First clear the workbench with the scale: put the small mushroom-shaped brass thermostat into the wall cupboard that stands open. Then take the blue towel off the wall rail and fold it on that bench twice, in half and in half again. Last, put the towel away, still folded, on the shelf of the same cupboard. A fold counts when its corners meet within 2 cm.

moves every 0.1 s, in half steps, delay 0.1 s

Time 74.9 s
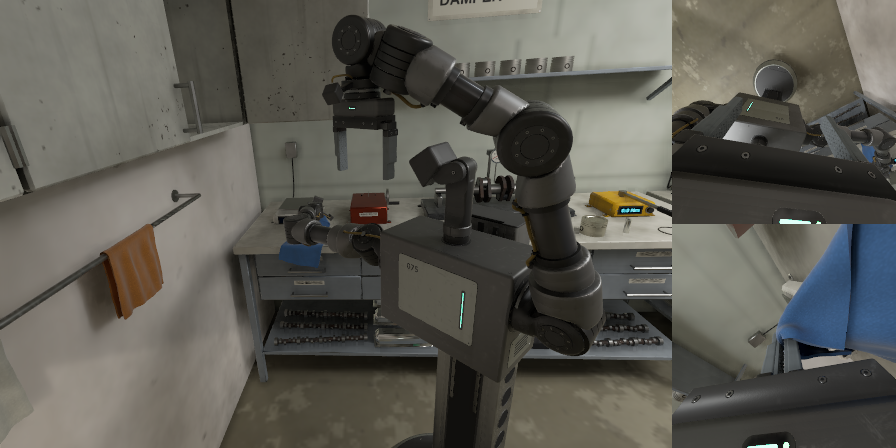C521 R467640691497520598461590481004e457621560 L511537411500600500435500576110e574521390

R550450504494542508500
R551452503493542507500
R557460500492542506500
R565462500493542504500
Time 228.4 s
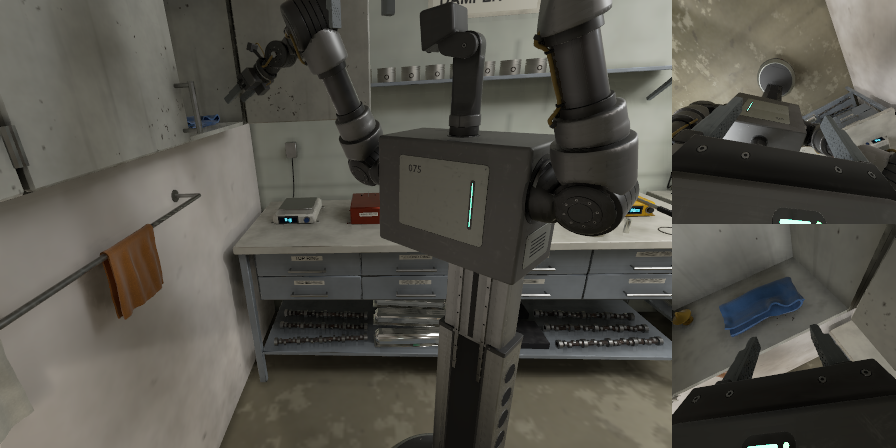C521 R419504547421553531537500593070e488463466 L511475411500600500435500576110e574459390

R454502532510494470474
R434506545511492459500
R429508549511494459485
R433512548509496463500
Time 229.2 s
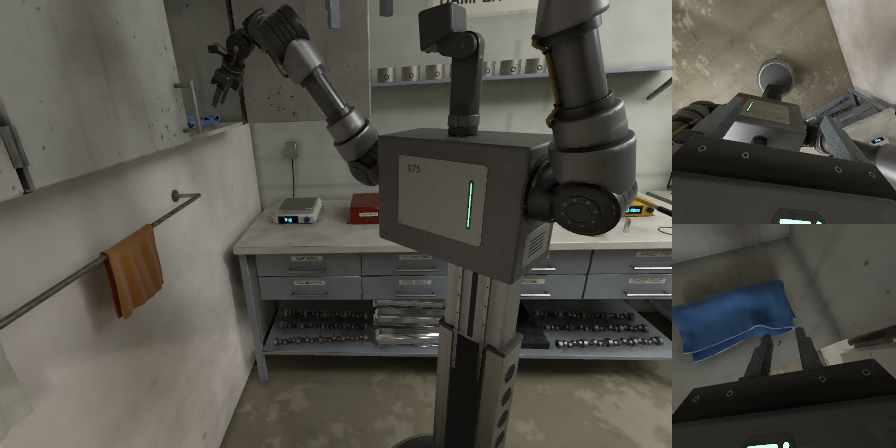C521 R400507561446577535528478593033e470469484 L511475411500600500435500576110e574459390

R474526519504504485500
R484530512501502492500
R492532506
R501530502
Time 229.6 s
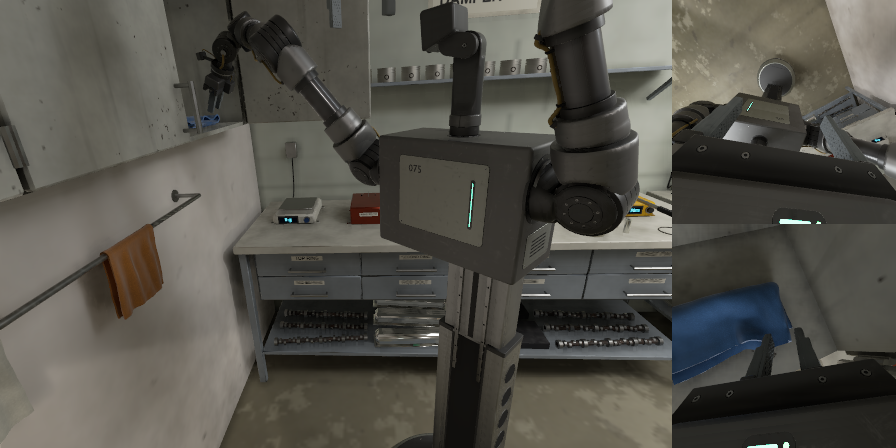C521 R395512565456581538528472592030e464473490 L511475411500600500435500576110e574459390

R503526498
R503516498
hold
hold
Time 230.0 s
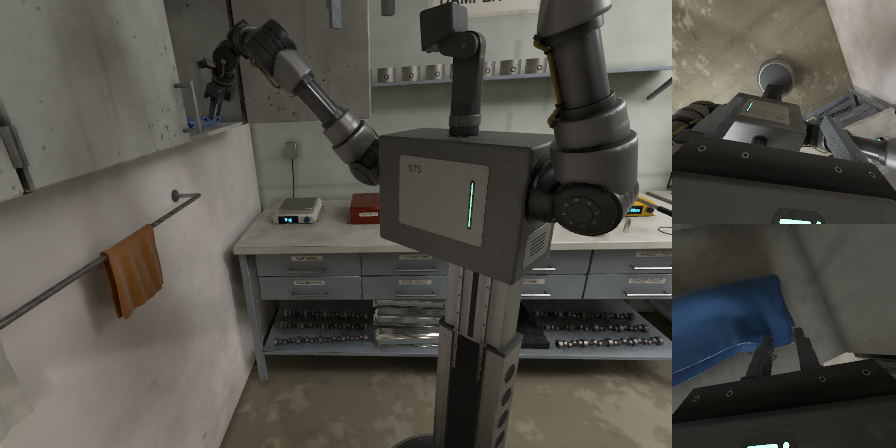C521 R395517565455581538527472592030e462475488 L511475411500600500435500576110e574459390

hold
hold
hold
R504500502500500500494
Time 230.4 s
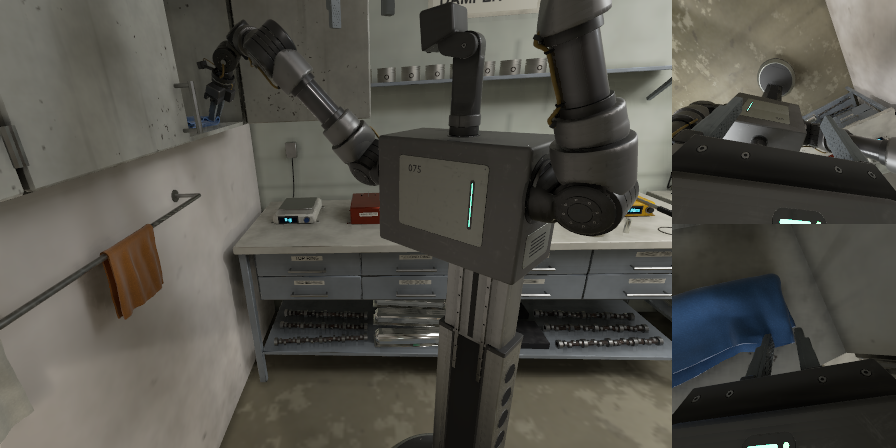C521 R395517565455581538527472592030e462475488 L511475411500600500435500576110e574459390

R505500504499500498488
R505500506
R503500508500500500490
R502500509
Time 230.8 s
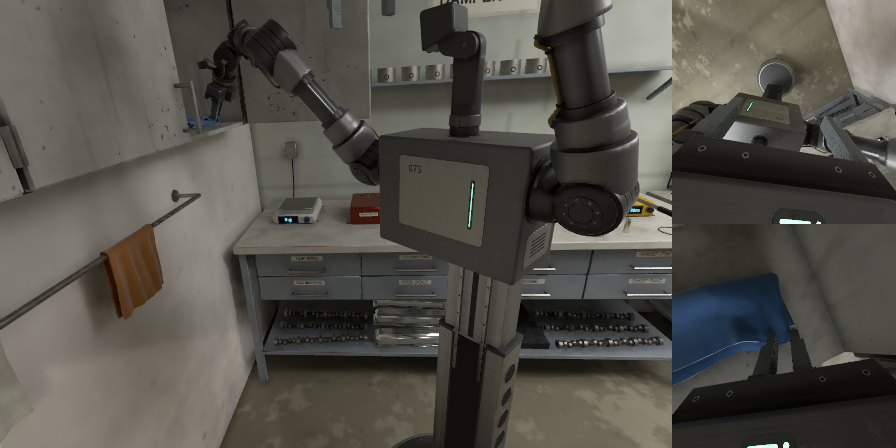C521 R395517565456582537527473592018e462475489 L511475411500600500435500576110e574459390

R503500508500500500494
R502500506500500500494
R504500505
hold
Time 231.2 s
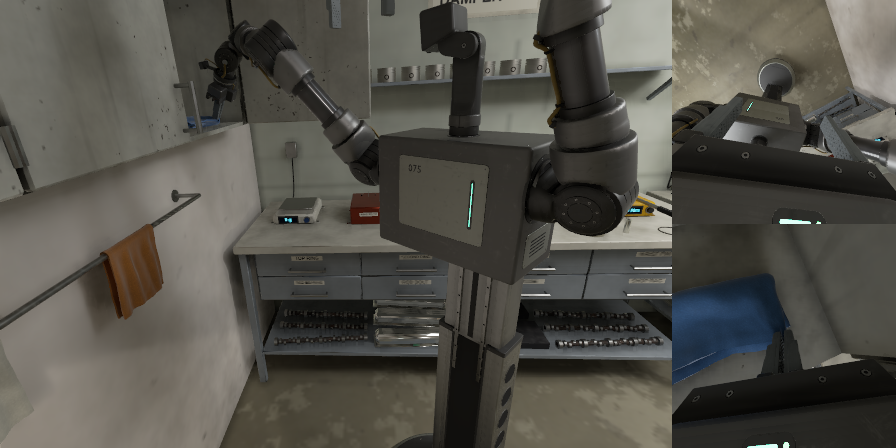C521 R396517567456582537527473592003e462475490 L511475411500600500435500576110e574459390

R502498503
R498494504
R496490505
R492488506
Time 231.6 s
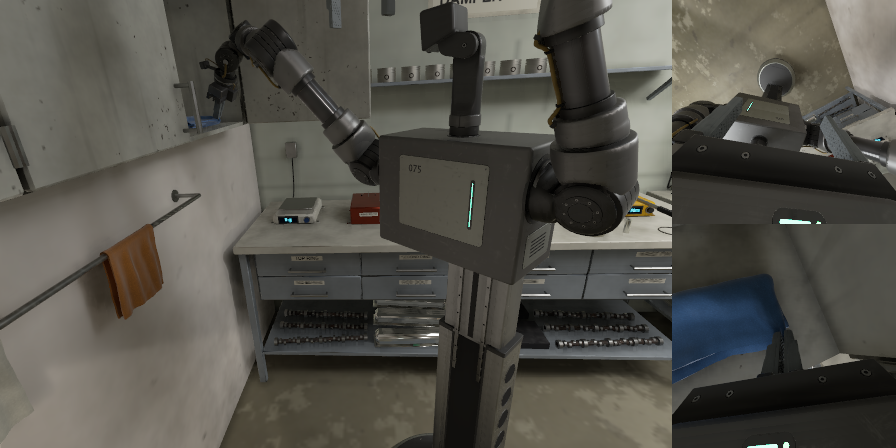C521 R396517568456581537527472592003e462474491 L511475411500600500435500576110e574459390

R490488507
R489492508
R487494510
R486498511
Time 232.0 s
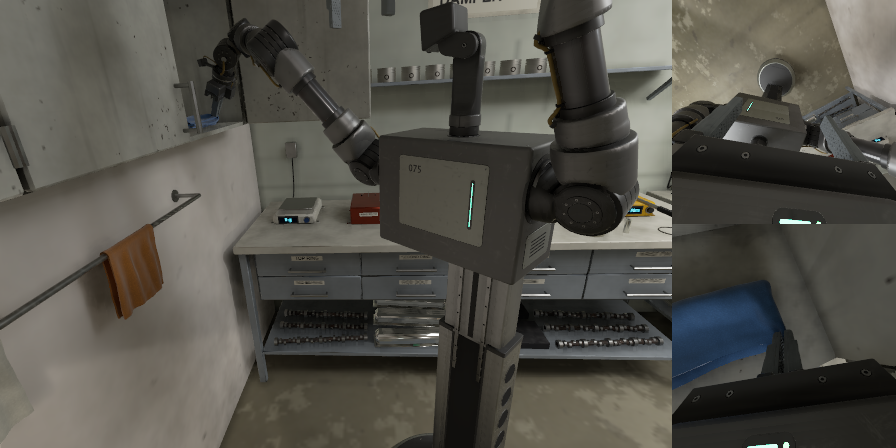C521 R394515569456582537527472592003e462474494 L511475411500600500435500576110e574459390

R487498510
R491500504
hold
hold
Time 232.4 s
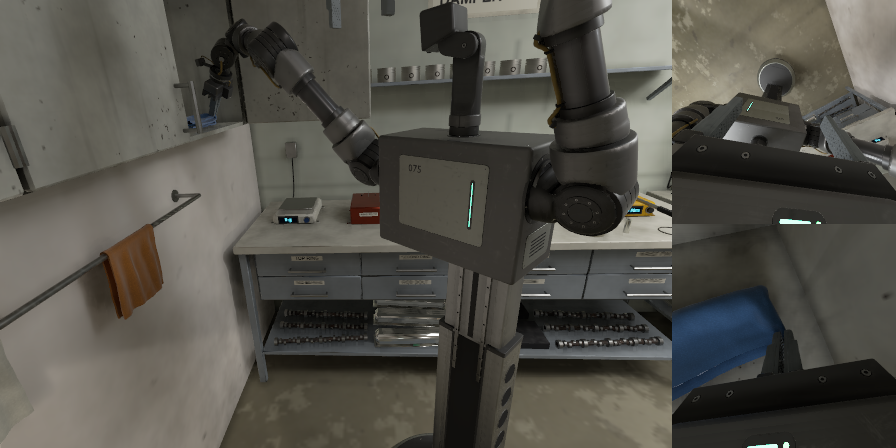C521 R392515571456582537527473592003e462475497 L511475411500600500435500576110e574459390

R502498499
hold
hold
R501502504500500500509
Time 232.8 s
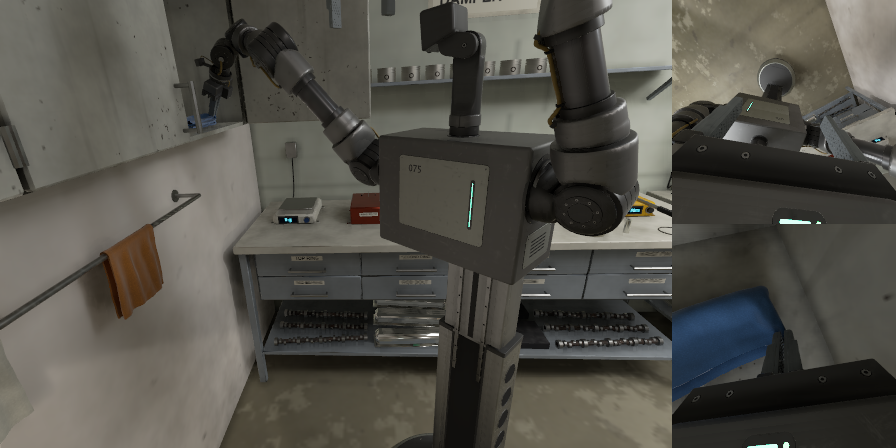C521 R391514571456581537527472592003e462475497 L511475411500600500435500576110e574459390

R502502506500500500516
R503498508
R503492508500500500506
R505480504
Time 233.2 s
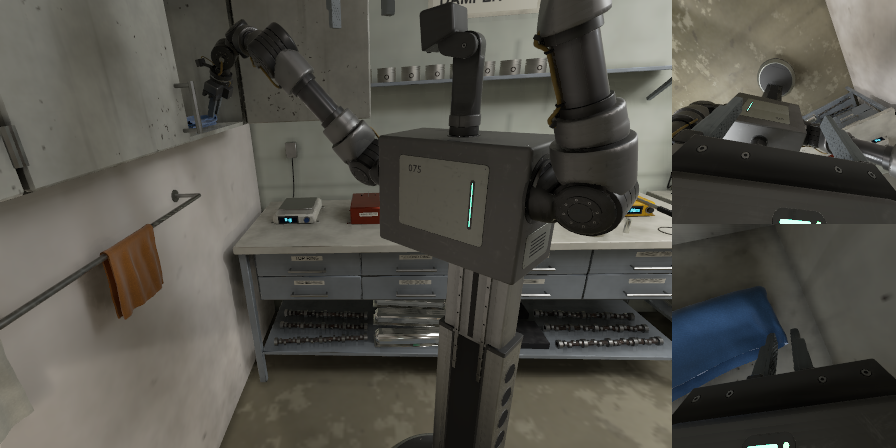C521 R392515572456581537527472592019e462475498 L511475411500600500435500576110e574459390

R506470498500500500504
R511462484498500504500
R518460471496500511508
R529460455493500518500
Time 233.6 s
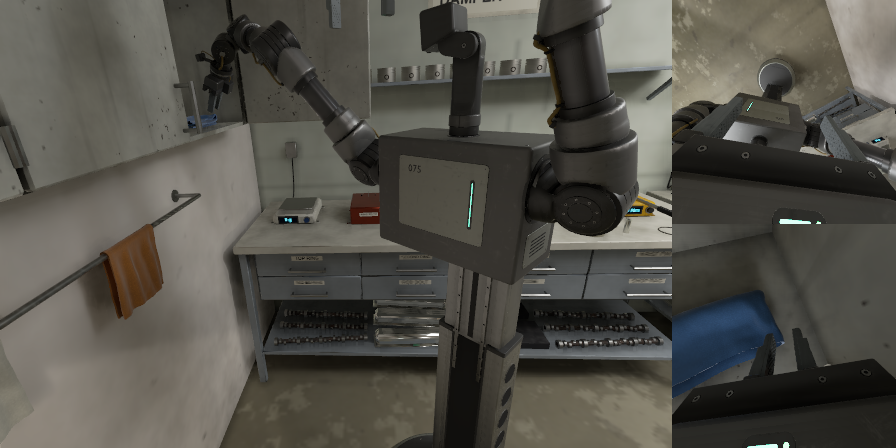C521 R393510571455581537527473592025e464473499 L511475411500600500435500576110e574459390

R538460444493500523510e550464437
R549468438491500527500e555466423
R556476438491500532514
R567490442492502536500
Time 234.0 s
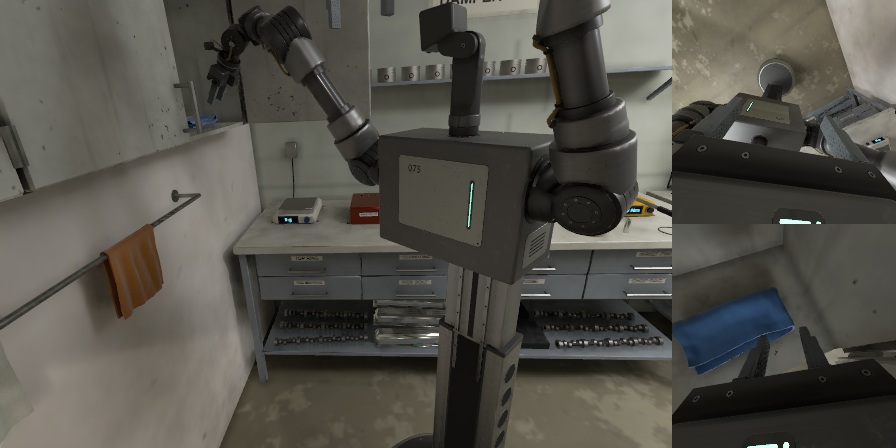C521 R399503562444576533531482593043e473467488 L511475411500600500435500576110e574459390

R572502446493504538514
R577512449495504539500
R573516454495504536500
R553512470497502525500
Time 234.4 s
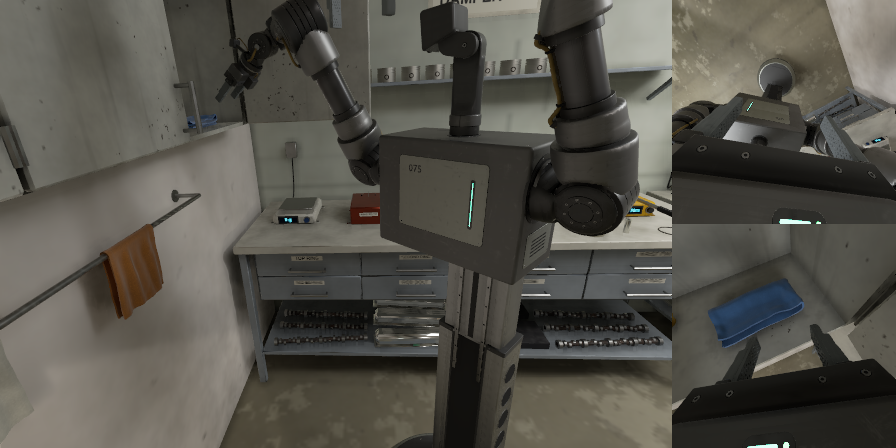C521 R412503552428561531535494593070e483464472 L511475411500600500435500576110e574459390

hold
R504502499498500501500
hold
hold
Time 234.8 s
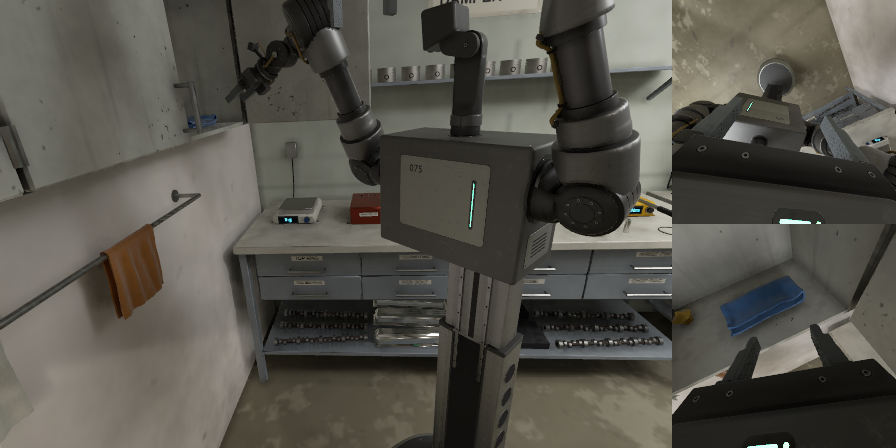C521 R419504548421553531537500593070e488463467 L512475410500600500435500576110e574458390

hold
hold
hold
hold
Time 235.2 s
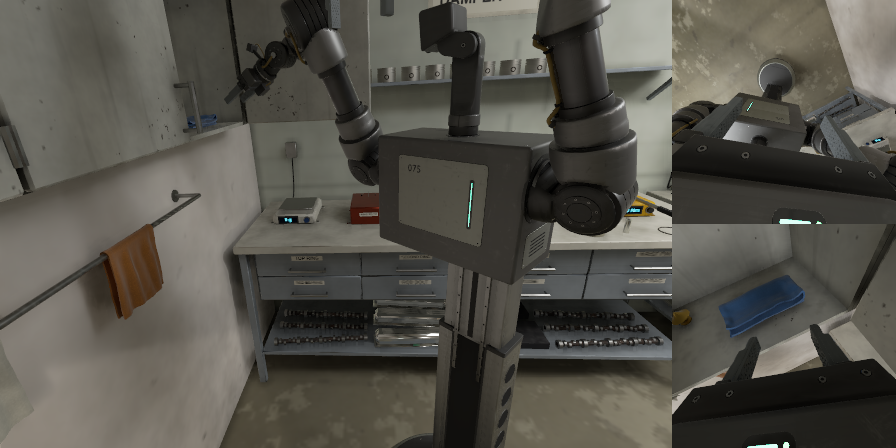C521 R419504548421554531537500593070e488463467 L511475411500600500435500576110e574458390

hold
hold
hold
hold
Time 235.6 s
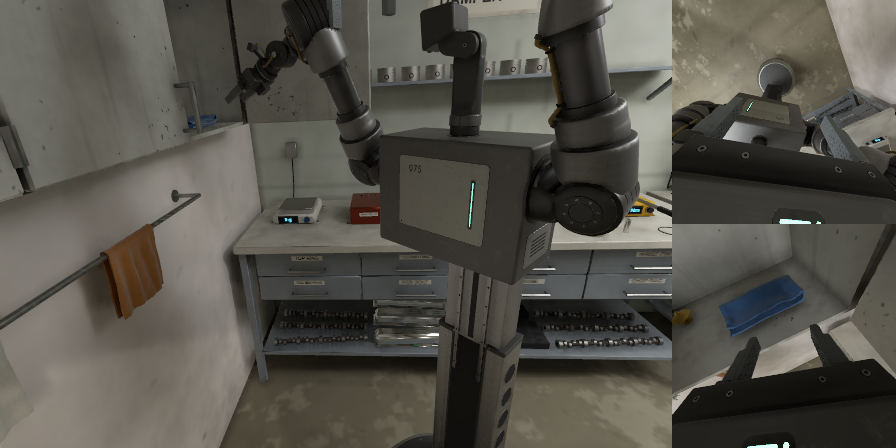C521 R419504548421554531537500593070e488463467 L511475411500600500435500576110e574458390

hold
hold
hold
hold
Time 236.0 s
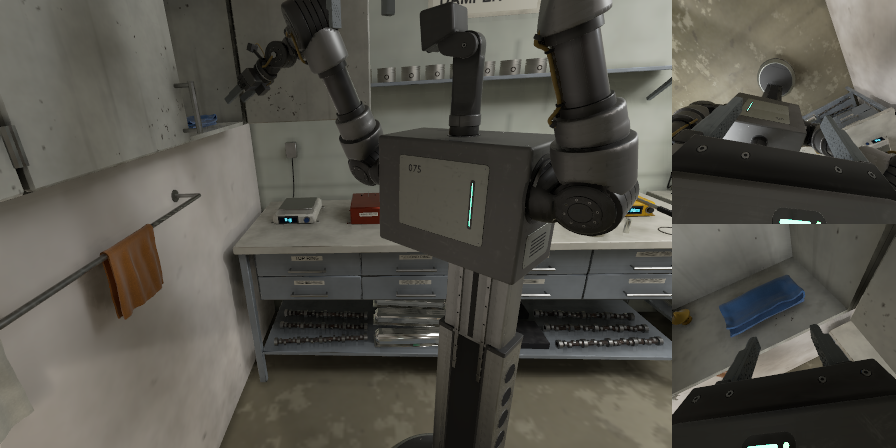C521 R419504548421554531537500593070e488463467 L511475411500600500435500576110e574458390

hold
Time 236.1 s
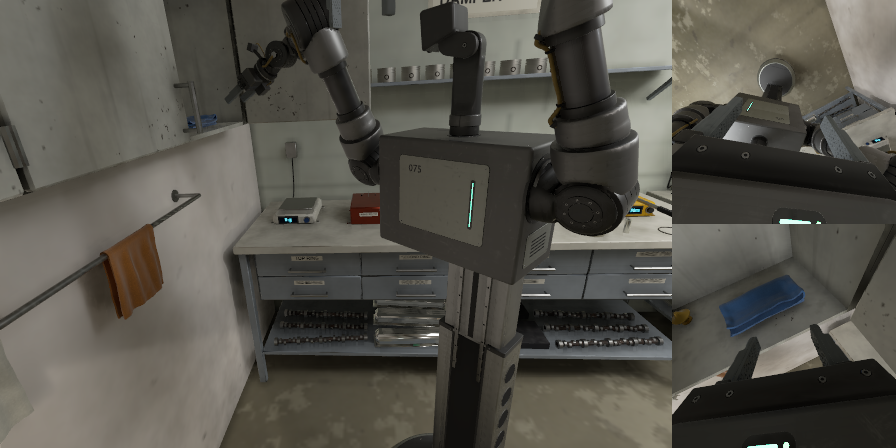C521 R419504548421554531537500593070e488463467 L511475411500600500435500576110e574458390

hold
R500500500
done
